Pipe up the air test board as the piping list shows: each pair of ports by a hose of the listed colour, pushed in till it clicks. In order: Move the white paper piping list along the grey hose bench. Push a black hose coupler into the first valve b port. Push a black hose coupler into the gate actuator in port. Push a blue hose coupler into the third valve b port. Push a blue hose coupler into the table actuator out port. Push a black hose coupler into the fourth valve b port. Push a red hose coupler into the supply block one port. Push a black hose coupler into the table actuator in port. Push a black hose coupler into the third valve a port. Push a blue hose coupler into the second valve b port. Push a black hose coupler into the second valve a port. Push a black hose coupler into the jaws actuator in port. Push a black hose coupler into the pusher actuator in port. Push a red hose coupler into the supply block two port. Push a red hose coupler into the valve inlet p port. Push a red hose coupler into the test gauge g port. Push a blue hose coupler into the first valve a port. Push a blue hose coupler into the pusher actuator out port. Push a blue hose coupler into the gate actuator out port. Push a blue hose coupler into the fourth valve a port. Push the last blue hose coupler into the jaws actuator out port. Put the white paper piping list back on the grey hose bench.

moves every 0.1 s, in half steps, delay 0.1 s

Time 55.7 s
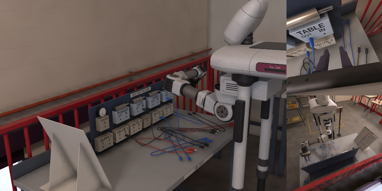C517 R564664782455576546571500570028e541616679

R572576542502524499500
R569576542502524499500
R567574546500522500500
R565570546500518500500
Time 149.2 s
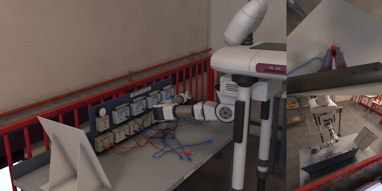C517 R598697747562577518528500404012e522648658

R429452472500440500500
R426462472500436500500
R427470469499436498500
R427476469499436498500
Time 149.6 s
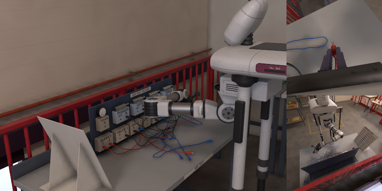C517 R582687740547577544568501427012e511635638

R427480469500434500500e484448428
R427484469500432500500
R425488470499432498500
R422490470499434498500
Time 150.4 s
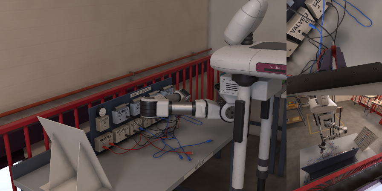C517 R548681726489576564598499517012e507626614

R410520480500434500500
R409532488500436500500e499522521
R411540497498438501500
R418542507498448501500
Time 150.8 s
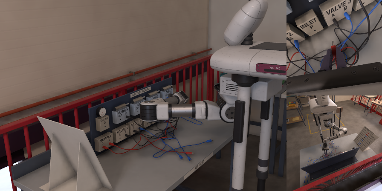C517 R529686723461576551579499561012e507630614

R430542515498460501500
R447532520500476500500
R462518520500492500500
R480508513
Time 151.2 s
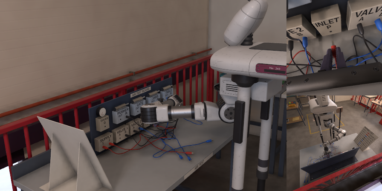C517 R515694726449577540561500579012e507636621

hold
R500500500
hold
hold
R494500505
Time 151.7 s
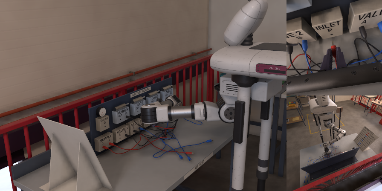C517 R513694727449577540562500579012e508636621

R487500513
R482500517
R481500515
R480500513
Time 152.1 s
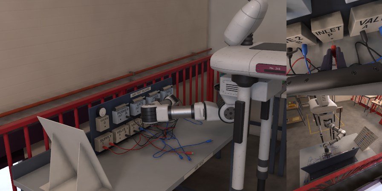C517 R510694730449577540562500579012e508637623

R480500516
R477500519
R471500521
R474500518
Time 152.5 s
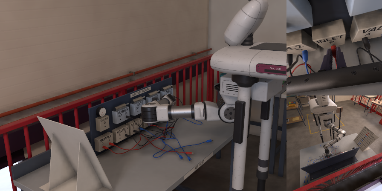C517 R506694733450577539562500579012e508637624

hold
hold
R489500506e500492500
R497500500504500505516e499494496
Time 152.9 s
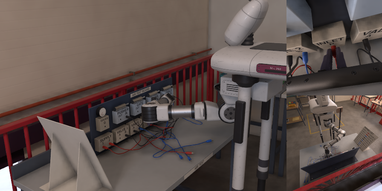C517 R506694733451578538562500579012e508636625

R499500498
hold
hold
hold
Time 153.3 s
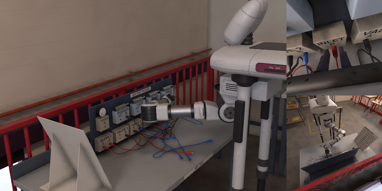C517 R506694733449577539562500579028e508636625

hold
hold
hold
R515482490
R532464479500502500500
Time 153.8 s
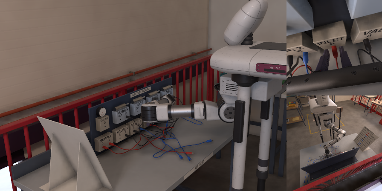C517 R506694733449577540562500579028e508636624

R551458467500516500500
R564460462500534500500
R570466459500550500500
R571472461499560498500
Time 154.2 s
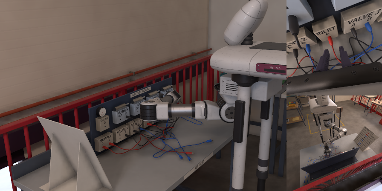C517 R518685725457576548574500567028e507631617

R570476462499564498500e502468419
R568478461500566500500e506462418
R567480459500566500500
R566482458500568497500
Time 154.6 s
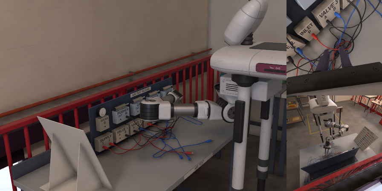C517 R533680717483577562597501525028e507625600

R563484454500568497500
R561488451500568500500
R554494449500568500500
R549498446500568500500
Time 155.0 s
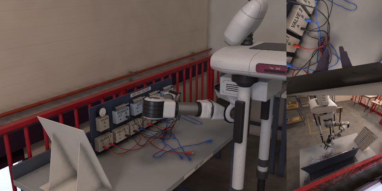C517 R547677706515577562597501476028e510617586

R539506440500568497500
R528514436500568497500
R514524435500568497500
R506530434500570500500
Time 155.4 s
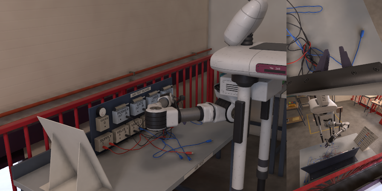C517 R554679693543577547574500432028e513626577

R498534433500570500500
R491536428499568498500
R487532423499566498500
R486528419500564500500
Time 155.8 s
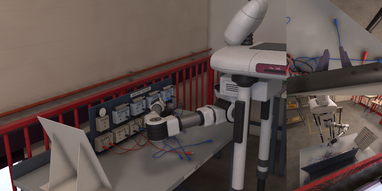C517 R553686678561576521531500405028e513637576

R484526416498562501500
R485524417497556500500
R485524430497540500500
R489520448500524500500
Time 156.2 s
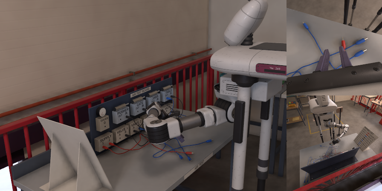C517 R550692661564577494490500401028e514640574

R493512472500512500500
R497504490
hold
hold
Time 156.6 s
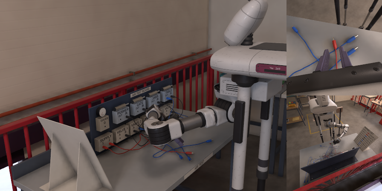C517 R549694655563577489482500402028e515640572

R520522499500496500494
R537542496500494500500
R541550493500494500500
R532546495500496500504
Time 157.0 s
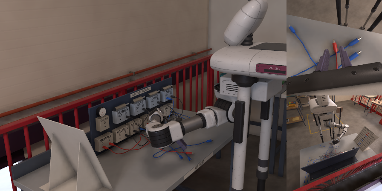C517 R554700655564577490485500401028e516643571

R522536498
R513524497
R507512499
R502504499500498500478
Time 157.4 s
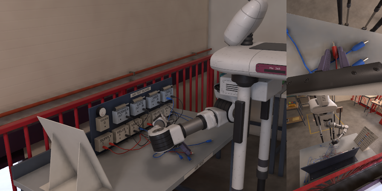C517 R559706654564577491486500401022e518647570

hold
hold
hold
hold
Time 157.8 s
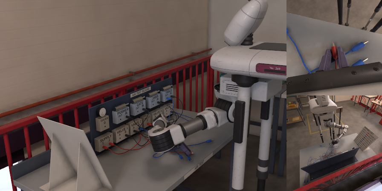C517 R559706654564577492487500401013e518647569

R501502502
hold
hold
R496478498500496500500
R488452497500490500500
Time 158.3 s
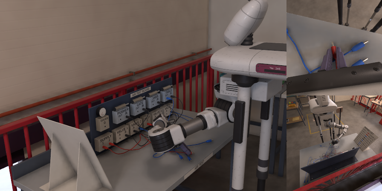C517 R559706654564576492487500401012e518647569

R468436498500472500500
R449432500500454497500
R436438500501442494500
R430446499502438496500
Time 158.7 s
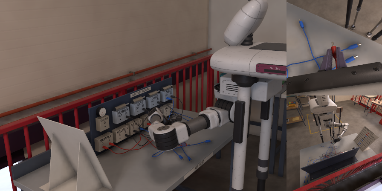C517 R550692653564576508513500401012e522641561

R426456497500436497500
R425464496500436497500
R423470497503434498500
R422474498503434498500
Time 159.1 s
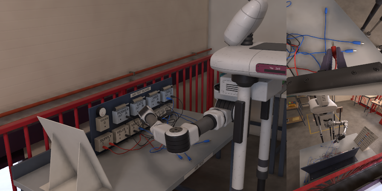C517 R534683653555574538557500418012e532638547

R421476497502434499500
R418478497502434499500
R418482497504432499500
R418484497504432499500e537468470
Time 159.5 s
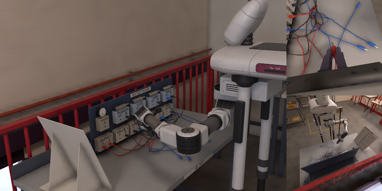C517 R517678652530573561590499456012e542635538

R418484494503434500500e528456480
R417484492503434500500
R414484492504434502500
R414484492502434503500
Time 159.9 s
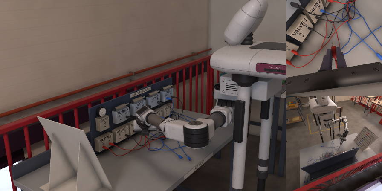C517 R498675651497571570600499505012e548626533

R415484493501436502500
R418482497501440502500e483390539
R415480499501442502500e473432540
R409482498502442503500e465484530
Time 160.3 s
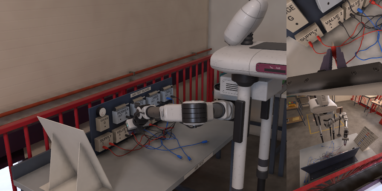C517 R480671649465570562587500550012e547607538

R408484507502446503500
R411486517501454504500
R429492523500472503500
R450496524498488501500
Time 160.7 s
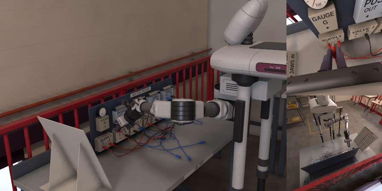C517 R461668651444568547564499577012e537607545

R473498517
hold
R498502501
hold
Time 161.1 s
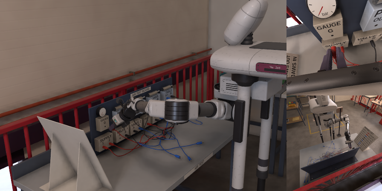C517 R456667654442568545561500579012e532608550

R500500500
R497500502
R490500510
R482500517
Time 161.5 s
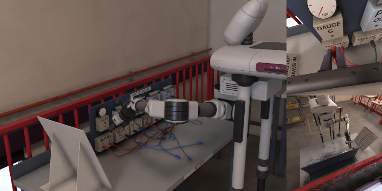C517 R455667655442568545562500579012e532608550

R480500516e485498517
R482500517e485498520
R481500515501500502500e485502520
R478500517
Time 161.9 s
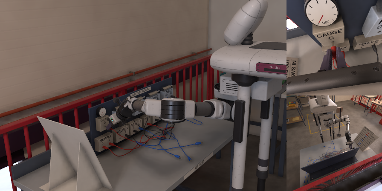C517 R451667658443569545562500579012e528608554

R474498518
R473500521
R475500520
hold
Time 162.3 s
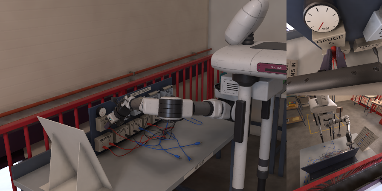C517 R449667660444570544561500579012e526608558

hold
R491500507
R498500501504500505516
R500500500
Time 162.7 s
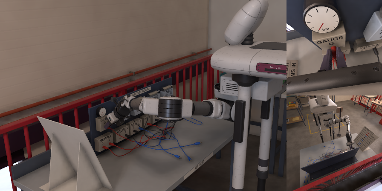C517 R449667660443570544561500579012e526608558

hold
hold
hold
hold
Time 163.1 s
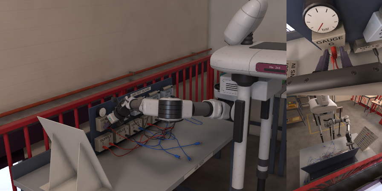C517 R449667661443569545561500579028e526609557

R502498499
hold
hold
hold
R512482493500508500500
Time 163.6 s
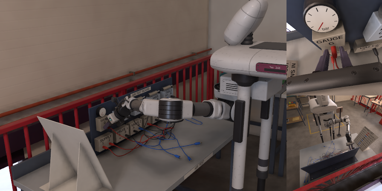C517 R449667660442568545561500579028e526609557

R528464488499518498500
R546460484499536498500
R557468485499552498500e537514453
R565480489496562498500e525564452
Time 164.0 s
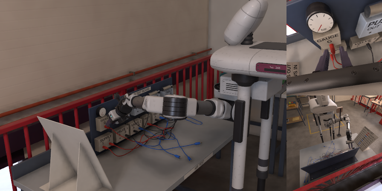C517 R455661658450569552572500569028e532605552

R573490493496570498500
R576502496498572497500
R577510497498574497500
R574518497496574498500
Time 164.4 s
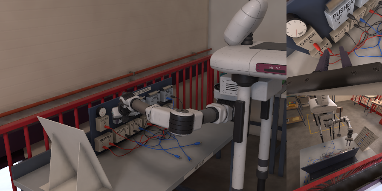C517 R470659656480571568596501527028e536620544

R569524496496574498500
R566528496496574498500
R563530496496574501500
R563530496496574501500
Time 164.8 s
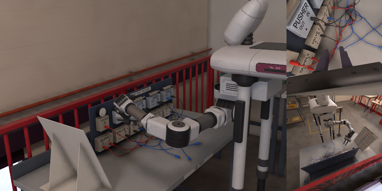C517 R485663655518573566596500473028e531632547

R562530494496574501500
R559530494496572501500
R555532495497572500500
R553534493498572501500
